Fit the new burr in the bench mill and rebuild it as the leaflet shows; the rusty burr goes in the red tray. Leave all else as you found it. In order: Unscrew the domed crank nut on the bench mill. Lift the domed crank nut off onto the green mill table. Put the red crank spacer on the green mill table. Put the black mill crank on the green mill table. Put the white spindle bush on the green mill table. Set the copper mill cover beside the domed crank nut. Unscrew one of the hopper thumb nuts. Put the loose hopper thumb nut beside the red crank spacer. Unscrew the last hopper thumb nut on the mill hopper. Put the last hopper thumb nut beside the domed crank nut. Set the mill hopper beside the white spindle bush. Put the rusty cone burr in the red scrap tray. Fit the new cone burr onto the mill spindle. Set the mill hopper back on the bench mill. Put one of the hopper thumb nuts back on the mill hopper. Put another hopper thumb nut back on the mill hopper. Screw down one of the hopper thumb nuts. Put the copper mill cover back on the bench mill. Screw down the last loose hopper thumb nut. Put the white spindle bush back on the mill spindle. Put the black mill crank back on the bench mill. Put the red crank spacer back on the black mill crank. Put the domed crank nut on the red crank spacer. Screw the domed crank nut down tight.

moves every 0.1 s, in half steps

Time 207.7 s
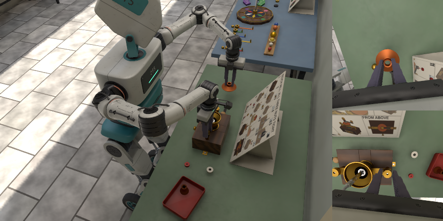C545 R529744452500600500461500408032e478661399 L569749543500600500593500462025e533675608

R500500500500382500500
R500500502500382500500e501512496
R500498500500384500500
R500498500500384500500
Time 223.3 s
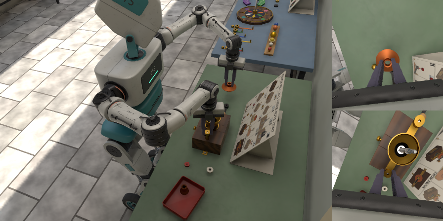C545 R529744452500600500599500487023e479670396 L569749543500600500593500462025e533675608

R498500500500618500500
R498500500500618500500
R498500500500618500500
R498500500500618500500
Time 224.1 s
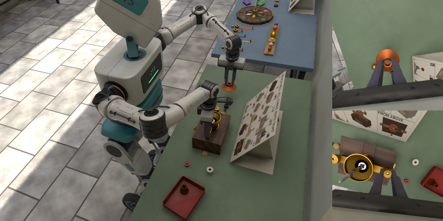C545 R529744452500600500466500406023e479663398 L569749543500600500593500462025e533675608

R498500500500618500500e498478508
R498500500500618500500
R498500500500618500500
R498500500500618500500
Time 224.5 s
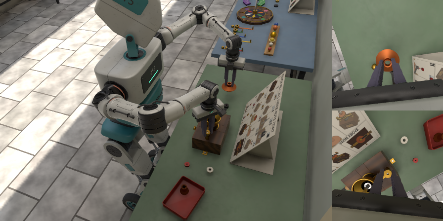C545 R529744452500600500405500468023e478659400 L569749543500600500593500462025e533675608

R498500500500610500514e497476512
R498500500500568500509
R498500500500524500500
hold
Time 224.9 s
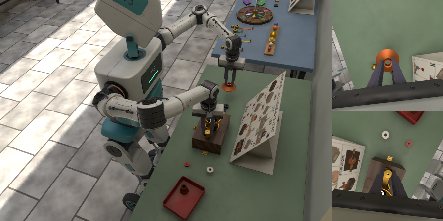C545 R529744452500600500402500521023e478655401 L569749543500600500593500462025e533675608

hold
hold
R502500500500490500500
R502500500500450500500
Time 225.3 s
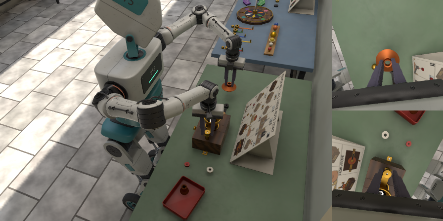C545 R529744452500600500402500518032e478656401 L569749543500600500593500462025e533675608

R500500500500406500500
R500500500500386500500
R500500500500382500500
R500500500500382500500
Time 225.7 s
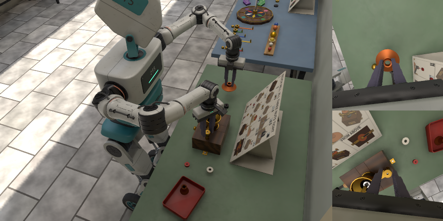C545 R529744452500600500418500443032e478660399 L569749543500600500593500462025e533675608

R500502500500382500500e499514494
R500500498500382498500
R500500500500382500500
R498500500500382500500
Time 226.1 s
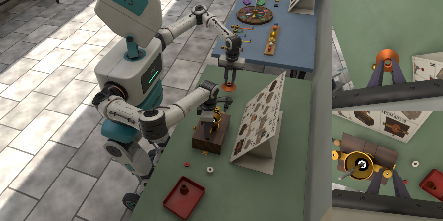C545 R529744452500600500493500400032e479664398 L569749543500600500593500462025e533675608

R500500500500382500500
R500500500500382500500e501512496
R500500500500382500500
R500500500500382500500
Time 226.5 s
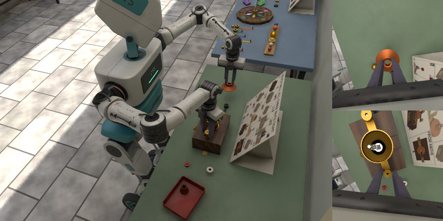C545 R529744452500600500574500433032e479668397 L569749543500600500593500462025e533675608

R500500500500382500500
R500500500500384500500e502510499
R500500500500384500500
R500500500500382500500
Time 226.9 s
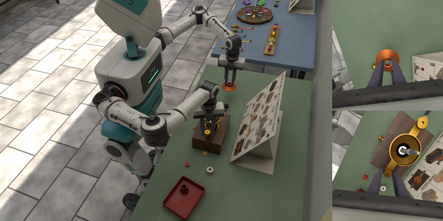C545 R529744452500600500599500515032e479670396 L569749543500600500593500462025e533675608

R500502500500382500500
R500500500500382500500e502508500
R498500500500382500500
R500500500498382500500
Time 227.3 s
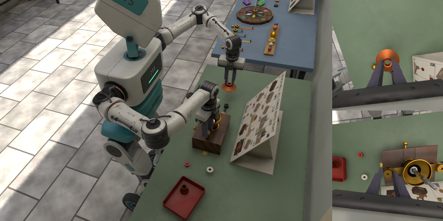C545 R529744452500600500550499587032e479673395 L569749543500600500593500462025e533675608

R500500500498382500500
R500500502500382500500e503504503
R500500500500390500481
R500500498500432500500
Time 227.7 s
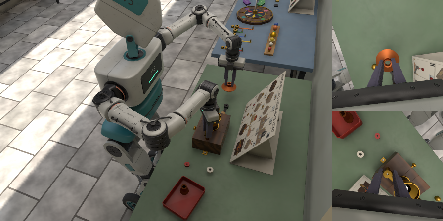C545 R529744452500600500465500594032e480675395 L569749543500600500593500462025e533675608

R500500500500476500500
R500500500
hold
hold
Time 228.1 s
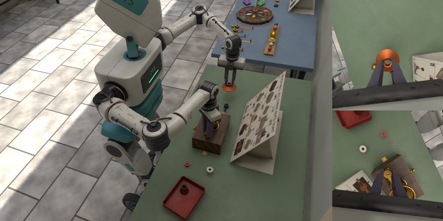C545 R529744452500600500455500589024e480675395 L569749543500600500593500462025e533675608

R500500500500508500500
R500500500500546500500
R500500500500586500500
R500500500500604500500
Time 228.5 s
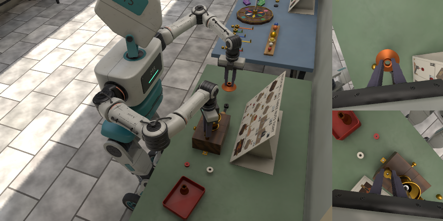C545 R529744452500600500488500599023e480675395 L569749543500600500593500462025e533675608

R500500500500606500500e501486504
R500500500500606500500
R500500500500608500500
R500500498500608500500
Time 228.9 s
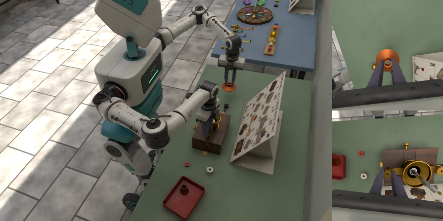C545 R529744452500600500564500577023e480673396 L569749543500600500593500462025e533675608

R500500498500608500500
R499500498500608500500e498486501
R499500498500606500500
R499500498500606500500
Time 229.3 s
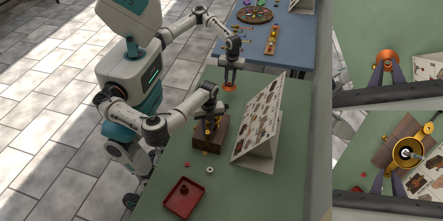C545 R529744452500600500600500507023e479670396 L569749543500600500593500462025e533675608

R499500498500608500500
R499500498500608500500e498486501
R499500498500606500500
R499500498500606500500
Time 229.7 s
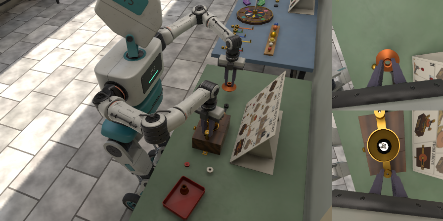C545 R530744452500600500573500432023e479668397 L569749543500600500593500462025e533675608

R498500500500608500500
R498500500500608500500e495480503
R498500500500606500500
R498500500500598500500
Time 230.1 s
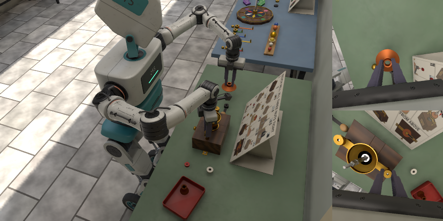C545 R530744452500600500502500400023e479665398 L569749543500600500593500462025e533675608

R498500500500588498500
R498500500500578500500
R498500500500570500500
R498500500500562500500
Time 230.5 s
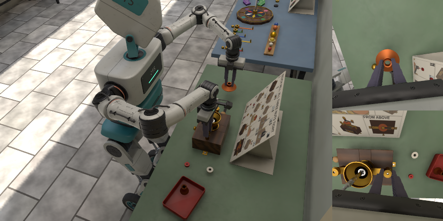C545 R529744452500600500447500415025e479663398 L569749543500600500593500462025e533675608

R500500498500550500500
R500500498500530500500
R500500498500512500500
hold
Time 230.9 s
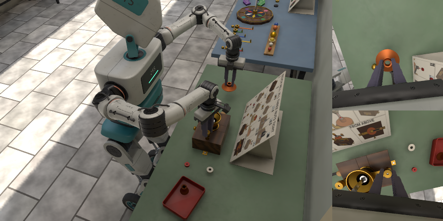C545 R529744452500600500429500430025e478662398 L569749543500600500593500462025e533675608

hold
R498500500500502500514
R498500500500502500507
hold
R500500500
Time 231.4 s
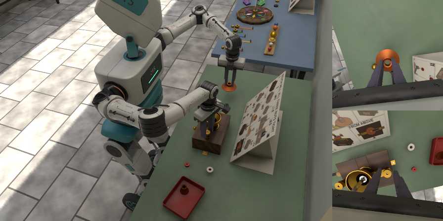C545 R529744452500600500428500430039e478662398 L569749543500600500593500462025e533675608

R500488500 L496492491
R500466500 L489482475
R500448498 L480468454
R499438494e487468503 L472456436
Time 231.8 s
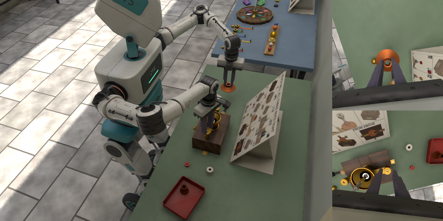C545 R529736452500600500428500430032e477659398 L565744535500600500593500463025e534673605

R500450484500480500515 L466448424
R500478473500448500500 L463444419
R500504463500426502500 L463444419e521460439
R500518455500416502500 L465444420e517458436
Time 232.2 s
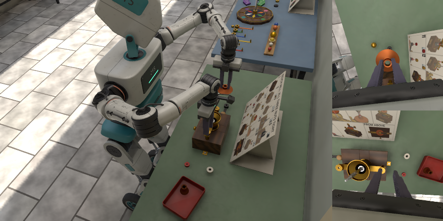C545 R529732445500600500463500407046e474659396 L558732518500600501593500462025e540666593

R499526451500410500500 L465446420e514460433
R501530451500410500500 L465446420
R499534451500410500500 L465446420
R500540449500410500500 L465446420
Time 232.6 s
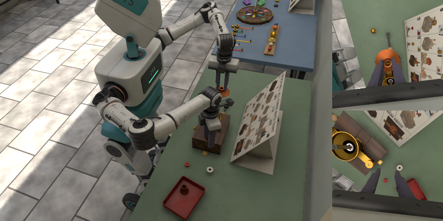C545 R529739434499600500530500405047e470666390 L550721500500600501593500463025e542658577

R500548447500410500500e481530477 L463448419
R501554445500410500500e480530479 L464450418
R500558449500412498500e478534478 L462460415
R500564457500416498500e485534484 L463474413
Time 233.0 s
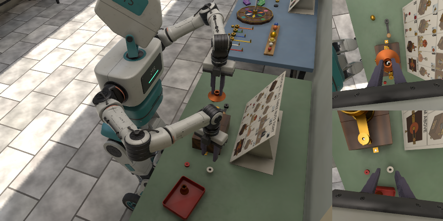C545 R529752423500600500583500444047e466673385 L542711482500600501593501463025e541651559

R500560467498438500500 L466484424
R500550482498470500500 L476494445e487490450
R499534494 L487500468
L495500486
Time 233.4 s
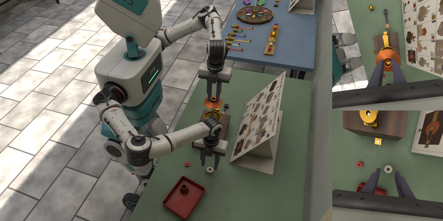C545 R529761419500600500593500463047e465679383 L537710471500600501593500463025e538649546

R500502500
hold
hold
R503514503 L500510502
R505530503 L500524502
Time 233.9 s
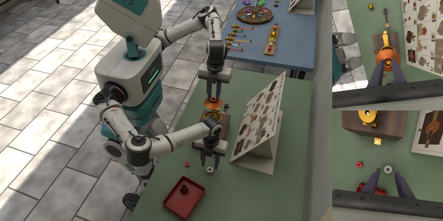C545 R529762419500600500593500462047e465679383 L537711471500600500593500462025e539649546

R501534502 L500542500
R500528500 L500554498
R500524500 L500564500e512524501
R500520500 L500568500e510522500
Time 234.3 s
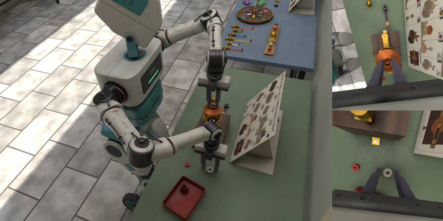C545 R530769420500600500593500462047e467682384 L537722471500600500593500462025e541654546

R500510500 L500554500
L500538500
L500526500
L500518500
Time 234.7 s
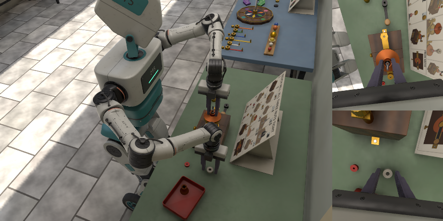C545 R530770420500600500593500462047e467683384 L537732471500600500593500462025e543658546

L500508502
hold
hold
hold
R500500500502498500471 L500502500500500500518
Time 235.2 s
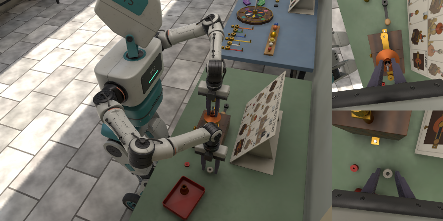C545 R530770420500600500593500462047e467683384 L537733471500600500593500462025e543659546

hold
R500500500500500500500
hold
hold
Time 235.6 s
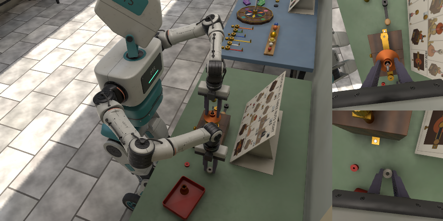C545 R530770420500600500593500463028e467683384 L537733471500600500593500463043e543659546

hold
L500486500
L500464500
R500488500 L500442500
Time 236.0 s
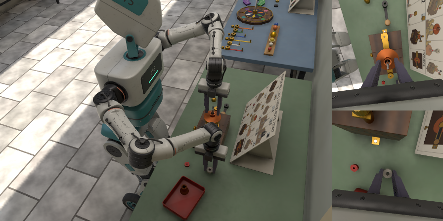C545 R530770420500600500593500463028e467683384 L537728471500600500593500462043e543657546

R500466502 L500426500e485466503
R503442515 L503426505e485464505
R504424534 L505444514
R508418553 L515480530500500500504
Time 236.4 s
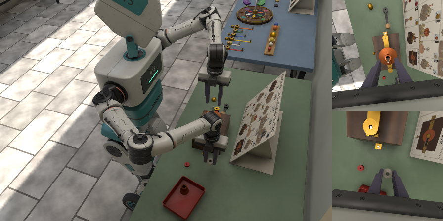C545 R530756425500600500593500463028e467678385 L538715473500600500593500462043e540651548

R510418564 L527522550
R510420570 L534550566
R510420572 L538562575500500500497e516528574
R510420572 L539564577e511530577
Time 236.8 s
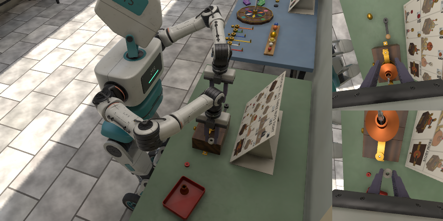C545 R533738440500600500593500463029e474669391 L546726488500600500593500463047e543656561

R510418570 L539564579e507534574
R512418571 L539564577e504536571
R512420573 L537566577e500538570
R511426575 L537566579e495536567
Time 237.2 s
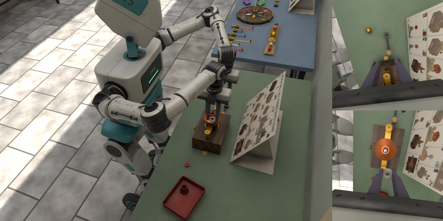C545 R535720456500600500593500463028e481660402 L554740505500600500593500462044e544664578

R512434579 L539564579
R509454574 L538566575
R509476560 L535570570
R505492538 L527564552
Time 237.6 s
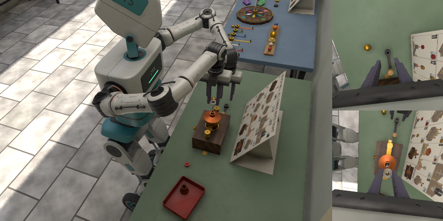C545 R537712471500600500593500463028e487654415 L562755521500600500593500463044e542672591

L516554528
R501500502 L506536510
L500516502
hold
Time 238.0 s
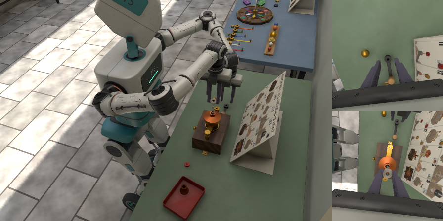C545 R537712471500600500593500463028e488654416 L563761523500600500593500462044e542676593

hold
hold
R498512500e499496498 L500516498e503500495
R498524501 L500534498e504504491
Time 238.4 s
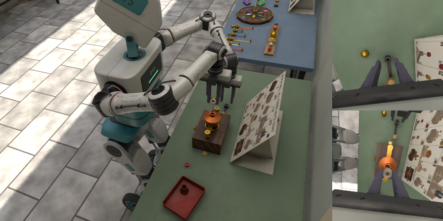C545 R537713472500600500593500463028e487654416 L563764523500600500593500462044e542676593

R500532500 L500542500e507516489
R500540500 L502538500e503514495
R500542500 L502530500e503510495
R500540500 L500520500
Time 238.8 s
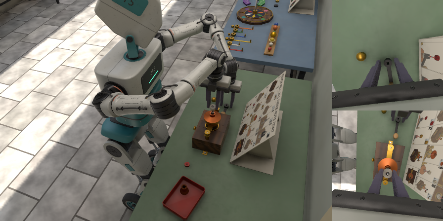C545 R537722472500600500593500463028e488658415 L563771523500600500593500462044e543679591

R500530500 L500510500
R500526500
R500520500
R500518500
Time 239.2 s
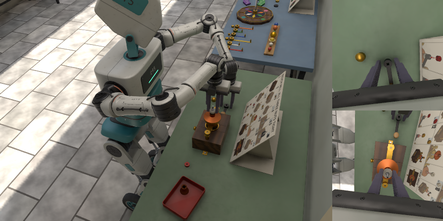C545 R537728472500600500593500463028e489660414 L563772523500600500593500462044e543680591

R500518500
R500518500
hold
R500502500
R500502500
hold
R500502500500500500515 L500500500500500500470
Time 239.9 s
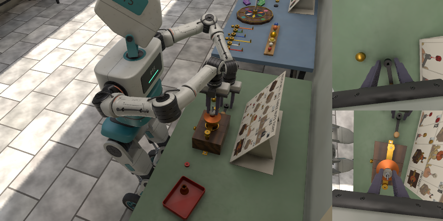C545 R537730472500600500593500463028e490661414 L563772523500600500593500462044e543680591

hold
hold
hold
hold
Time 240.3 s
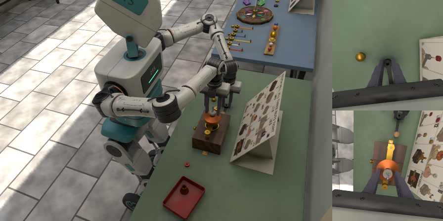C545 R537730472500600500593500463043e490661413 L563772523500600500593500462024e543680591

hold
R500496500 L500496500
R500478500 L500476500
R500454500 L499450498
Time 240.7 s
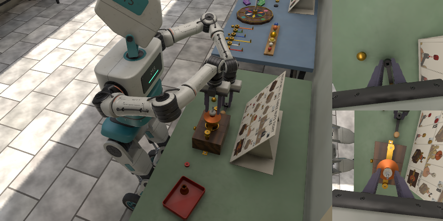C545 R537727472500600500593500463043e489661414 L563769523500600500593500462024e543679592

R500434500 L496424491
R499426498 L493406484
R494442490 L489396479e496456489
R486470482500500500503 L486396474e498454481
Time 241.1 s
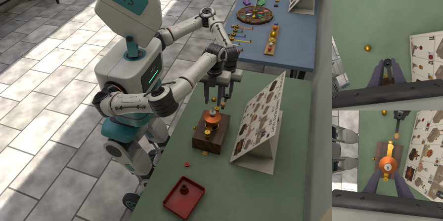C545 R536714470500600500593500463043e487655415 L561748519501600500593499462024e542671592

R473506465 L482398465e500454473
R462536450 L478402454e502456464
R455556440 L472410444e503454451
R451564437500500500496 L468416435e504456441
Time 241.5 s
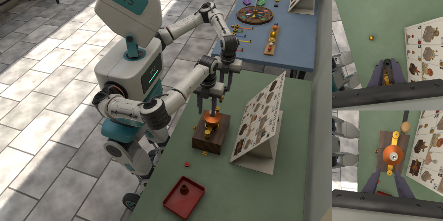C545 R528722459500600500593500463046e481657403 L556727509500600500593500462024e542661584

R451568437 L466424428e501456433
R451570437 L461436423e499460428
R451568437500500502506 L457454414e498468419
R451568437 L454472407e496474411
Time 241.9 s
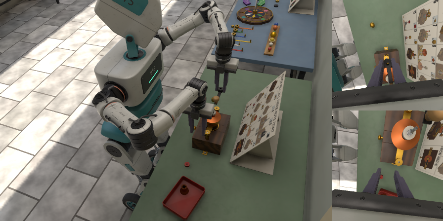C545 R517737445500600500593500463042e470665389 L547715491500600501593500463024e542653568

R451568437 L453488403e493482408
R451570437 L454498407e490490411
R454572442 L462502427e491496434
R462570452 L475502451e492498455
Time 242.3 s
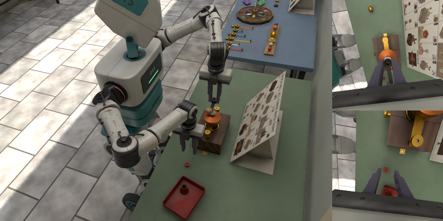C545 R506753432500600500593500463042e456674379 L538714473500600501593500463024e539650549

R476560470 L489500475
R489546487 L497500493
R497524497
hold
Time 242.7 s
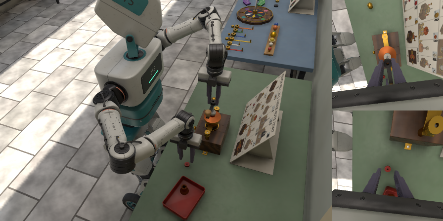C545 R504761429500600500593500463042e452679377 L537714471500600500593500463024e539650546

hold
R500518500 L500508500500502502500
R502536500 L501518502
R502542500e508512502 L501524502
